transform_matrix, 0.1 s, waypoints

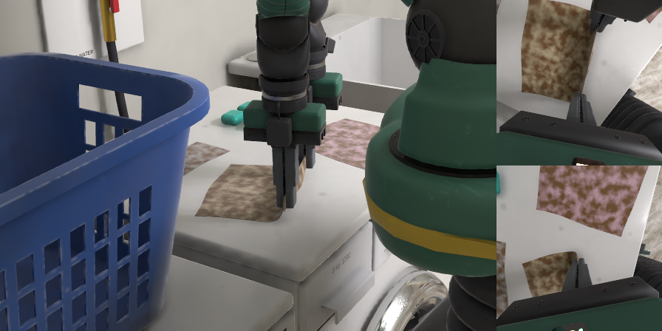R 497 -175 31, 0 0 -100, -92 -40 0, 2. L 438 -40 32, 0 0 -100, -92 -39 0, 2. Camera -213 828 563, 59 -70 -40, -78 -63 -4
right matrix: 0.398 -0.917 0.002 0.497 -0.917 -0.398 -0.004 -0.175 0.004 0.000 -1.000 0.031; gripper: 0.002
left matrix: 0.395 -0.919 -0.001 0.438 -0.919 -0.395 0.002 -0.040 -0.003 0.000 -1.000 0.032; gripper: 0.002

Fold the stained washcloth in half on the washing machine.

right matrix: 0.395 -0.918 0.003 0.496 -0.918 -0.396 -0.002 -0.175 0.003 -0.002 -1.000 0.033; gripper: 0.000
left matrix: 0.396 -0.918 0.001 0.436 -0.918 -0.396 0.000 -0.039 0.000 -0.001 -1.000 0.033; gripper: 0.000
